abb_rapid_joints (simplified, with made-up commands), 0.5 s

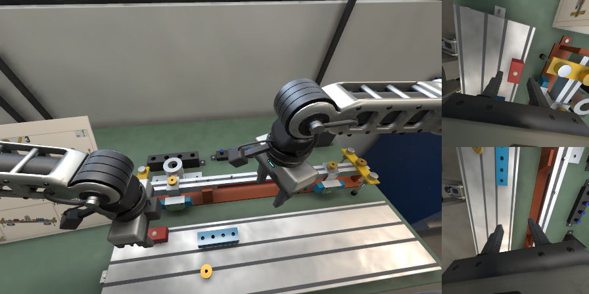R joints 86 47 -87 135 -92 92 -21, 299 -140 167, 1 0 -100, 95 32 1, 52. L joints 89 44 -109 136 -105 77 5, 276 135 91, 0 0 -100, 100 1 0, 52. Torso joints 447. Base. Head -7 46. Camera 120 -10 501, 69 -8 -72, -12 -99 0
T_ROB_R: MoveAbsJ [86.0,47.1,-86.9,135.1,-92.3,92.1,-20.6], v10, fine, tool0;
T_ROB_R: g_MoveTo 52.3;
T_ROB_L: MoveAbsJ [88.6,44.0,-108.8,136.3,-105.4,77.1,4.5], v10, fine, tool0;
T_ROB_L: g_MoveTo 51.7;
Set_torso [447.0];
Set_base [0.0,0.0,0.0];
Set_head [-7.0,45.8];

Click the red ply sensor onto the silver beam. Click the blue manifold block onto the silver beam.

T_ROB_R: MoveAbsJ [85.7,35.5,-87.9,134.4,-93.0,92.2,-57.8], v150, fine, tool0;
T_ROB_L: MoveAbsJ [88.1,43.9,-109.2,136.0,-106.1,76.8,4.6], v10, fine, tool0;
Set_torso [450.9];
Set_base [-0.2,0.0,0.0];
